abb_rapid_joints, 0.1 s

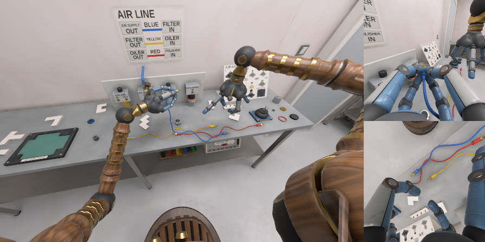R joints 68 100 -86 114 101 -89 37, 606 -363 204, 1 0 -100, 99 17 1, 34, tips 0 -26 162, 145 0 159, 0 27 163, -145 0 159. L joints 32 25 -47 122 60 -52 112, 705 -64 275, 53 -85 -2, -60 -39 70, 11, tips 0 13 178, 16 0 179, 0 -17 178, -15 0 178. Torso joints 305. Base. Camera 115 -16 670, 68 -11 -73, -17 -99 0
T_ROB_R: MoveAbsJ [67.7,100.2,-86.0,113.8,100.5,-89.2,36.9], vmax, fine, tool0;
T_ROB_R: g_MoveTo 33.7;
T_ROB_R: Set_thumb [0.0,-26.5,162.5];
T_ROB_R: Set_index [144.7,-0.1,158.8];
T_ROB_R: Set_middle [0.0,26.8,162.7];
T_ROB_R: Set_ring [-144.6,-0.1,158.9];
T_ROB_L: MoveAbsJ [32.0,25.0,-47.3,121.9,59.8,-52.1,112.4], vmax, fine, tool0;
T_ROB_L: g_MoveTo 10.7;
T_ROB_L: Set_thumb [0.0,13.3,178.1];
T_ROB_L: Set_index [15.8,-0.2,178.9];
T_ROB_L: Set_middle [0.0,-17.1,178.1];
T_ROB_L: Set_ring [-14.6,-0.2,178.4];
Set_torso [305.3];
Set_base [0.0,0.0,0.0];

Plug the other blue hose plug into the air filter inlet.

T_ROB_R: MoveAbsJ [71.2,97.4,-90.0,115.1,96.8,-86.6,36.6], vmax, fine, tool0;
T_ROB_R: g_MoveTo 33.5;
T_ROB_R: Set_thumb [0.0,-26.1,162.3];
T_ROB_R: Set_index [146.4,-0.1,157.2];
T_ROB_R: Set_middle [-0.3,26.3,162.5];
T_ROB_R: Set_ring [-146.4,-0.1,157.1];
T_ROB_L: MoveAbsJ [31.9,25.3,-47.2,121.9,59.8,-52.2,112.7], vmax, fine, tool0;
T_ROB_L: g_MoveTo 0.1;
T_ROB_L: Set_thumb [0.0,-12.9,159.7];
T_ROB_L: Set_index [-23.6,0.0,148.5];
T_ROB_L: Set_middle [0.0,20.8,149.8];
T_ROB_L: Set_ring [23.2,0.0,148.5];
Set_torso [303.6];
Set_base [0.0,0.1,0.0];
